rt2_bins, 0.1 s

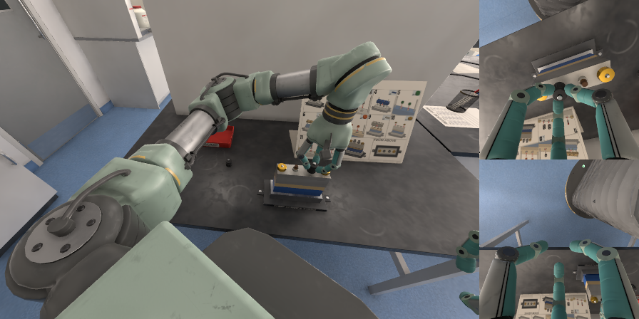R 326 -205 1032, 0 0 -100, 0 100 0, 41, tips 0 -29 146, 24 14 146, -24 14 146. L 469 76 981, 0 0 -100, -65 76 0, 18, tips 0 18 146, 14 -8 146, -13 -10 146. Base. Head 37 46. Camera 90 47 1334, 56 42 -72, 60 -80 0

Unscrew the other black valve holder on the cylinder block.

0 128 128 128 128 128 128 182 128 128 128 128 128 128 128 128 128 128 128 129 127 127 116 245 128 130 129 132 126 129 125 126 129 128 128 128 128 128
